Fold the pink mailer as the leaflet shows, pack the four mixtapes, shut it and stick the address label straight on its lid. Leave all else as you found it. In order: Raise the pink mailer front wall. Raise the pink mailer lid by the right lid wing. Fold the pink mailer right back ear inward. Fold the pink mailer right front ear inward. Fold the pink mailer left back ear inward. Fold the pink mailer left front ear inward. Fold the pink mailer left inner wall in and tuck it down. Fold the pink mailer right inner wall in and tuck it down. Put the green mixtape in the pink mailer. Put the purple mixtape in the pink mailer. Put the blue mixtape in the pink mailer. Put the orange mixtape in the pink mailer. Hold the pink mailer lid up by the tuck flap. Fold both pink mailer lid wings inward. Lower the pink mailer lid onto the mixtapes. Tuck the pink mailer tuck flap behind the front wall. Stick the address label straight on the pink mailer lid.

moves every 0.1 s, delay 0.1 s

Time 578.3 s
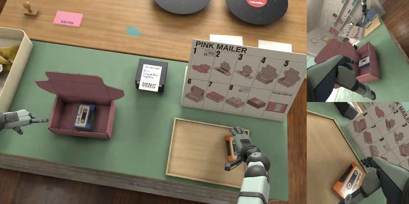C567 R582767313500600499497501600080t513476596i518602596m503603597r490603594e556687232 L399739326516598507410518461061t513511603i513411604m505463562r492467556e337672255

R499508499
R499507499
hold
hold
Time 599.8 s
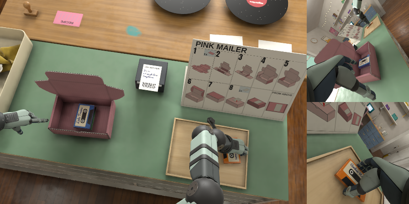C567 R579769313500600500600500499063t513501605i518577605m503577605r490578602e535682261 L399739326516598507410518461061t513511603i513411604m505463562r492467556e337672255

Rt500504500i500495500m500495500r500496500
Rt500503500i500498500m500499500r500495500
Rt500513500i500494500m500498499r500495500
Rt501522499i499490500m500496499r500498500
Rt501525499i499488500m500494500r500498500
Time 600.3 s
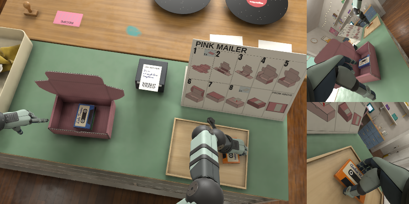C567 R579769313500600500600500499060t513502604i518574605m503575605r489575602e535682261 L399739326516598507410518461061t513511603i513411604m505463562r492467556e337672255

Rt500526498i500486500m500492500r500497500
Ri500485499
hold
Rm501492499
R499498498
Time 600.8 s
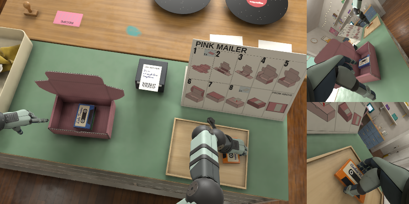C567 R579769313500600500600500499058t513503605i518574605m503575605r489575602e535682261 L399739326516598507410518461061t513511603i513411604m505463562r492467556e337672255

R499492498
R498484498
R495477498500498500500
R490474499500494500500
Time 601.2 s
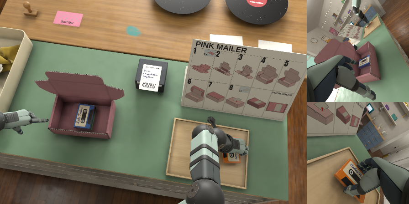C567 R578763313500600500600500500058t513503605i518574605m503575605r489575602e535679259 L399739327516598507410518461061t513511603i513411604m505463562r492467556e337672255

R476476507500488500500
R462480514500484500500e492485495
R457486516500485500500
R461491513500488500500
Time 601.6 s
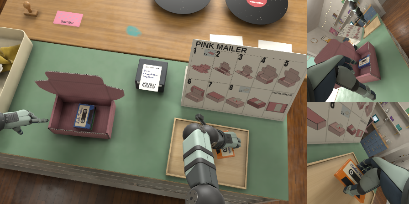C567 R565755318500600500598500520058t513503605i518574605m503575605r489575602e532672256 L399739326516598507410518461061t513511603i513411604m505463562r492467556e337672255

R477496507500493500500t499525497
R492498502
R499499499500500501500
hold
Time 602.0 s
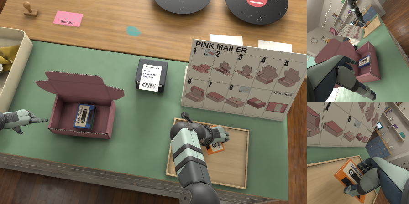C567 R559754320500600500597500526058t512503605i518574605m503575605r489575602e530670257 L399739326516598507410518461061t513511603i513411604m505463562r492467556e337672255

hold
R500499499
Li501500500m500500503r500500501
Li502500500m499499517r500501511
Li504500500m498481535r498491533
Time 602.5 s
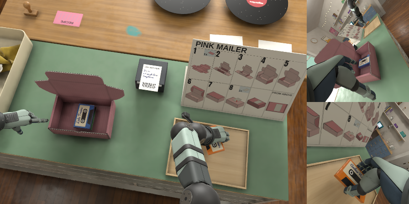C567 R559754320499600500597501526058t512503604i518574605m503575605r489575602e530670257 L399739326516598507410518461060t513511603i514411604m505464568r492467558e337672255

Li504500500m498454538r497460545
Lm499455525r496446534
Lm500465508r499458514
Lm500483500r501480500
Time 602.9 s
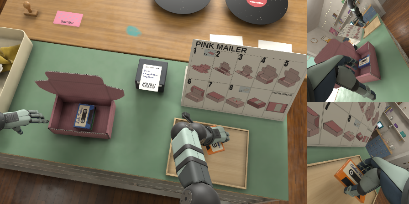C567 R559754320499600500597501526058t512503604i518574605m503575605r489575602e530670257 L399739326516598507410518461081t513511603i518411604m503418606r488420604e337672255

Lm500492499r501490498
R498499499500499500500 L500498499500499500500t500498500i500506501m500502499r501498499
R488497500500496500500 L500493500499497500500t500495501i500510501m500507499r500503499
R476494502500492500500 L501487502498495500500t500492501i500512501m500510500r500509500
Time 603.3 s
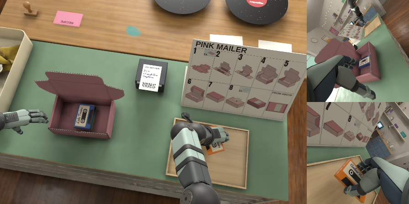C567 R557754320499600500596501528058t512503604i518574605m503575605r489575602e530669257 L399738327516598507410518459080t513508604i518417605m503415605r490415602e337672255

R463491503500488500500 L502480504498492500500t500491501i500511501m500511501r500510500
R456491503500485500500 L502475506498490500500t500489500i500511500m500511500r500511500
R452490505501483500500 L504473507497489499500t500489500i500511500m500511500r500511500
R451491507500482500500 L505474506497489499500t500489500i500509500m500511500r500511500e507493499
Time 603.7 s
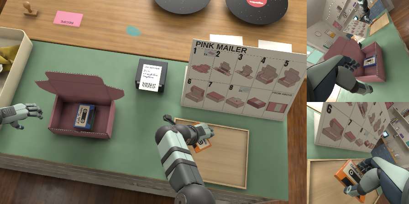C567 R539751322500600500588500547058t512503604i518574605m503575605r489575602e525664255 L400728329516599505417516447054t513496604i518431605m503428605r489428602e339668253

R450492509500483500500 L506475506497489500500t500489500i500504500m500505500r500505500e508492500
R449493509500483500500 L506475506497489500500t500496500i500503500m500505500r500505500
R451493508500483500500 L507477507497489500500t500496500m500503500
R452494507500483501500 L507477509497488500500i500502500m500501500
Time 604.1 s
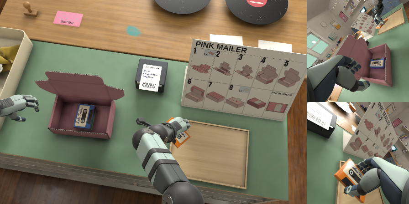C567 R518748326500600500573500568058t512503604i518574605m503575605r489575602e517661257 L403718333516599503427514433039t513488605i518436605m503436605r490436602e343664253

R454496508500483501500 L507479509498489499500t500488498i500507499m500503499
R454498508500483500500 L508481510498489499500t500498500i500501500m500501500
R453498508500483500500 L509482511497489500500i500498500
R453498507500483500500e485502508 L509484511497489500500
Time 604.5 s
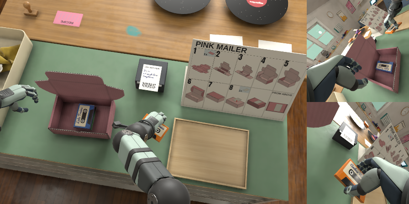C567 R498747330500600500554500584058t512503604i518574605m503575605r489575602e510659259 L406710337516599502439511421032t513483604i518439605m503437605r490436602e350660254

R452499506500484501500 L510485511497489499500i500498500
R452500507500485501500 L510485510497489499500
R451500508500488500500t501525498m499493499r501496500 L511485510497490499500
R451501509501491500500 L511486510497491499500
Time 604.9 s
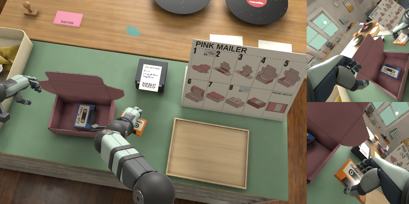C567 R477747333500600499535501594058t512503604i518574605m503575605r489575602e501660263 L411704342517599500452508412035t513484605i518437605m503437605r490436602e358657257

R451501510501492501500 L511488510497491498500
R450501510500493501500 L512488510497491498500
R451501510500493500500 L513488511497491498500
R454501509500493500500 L514490511497492498500
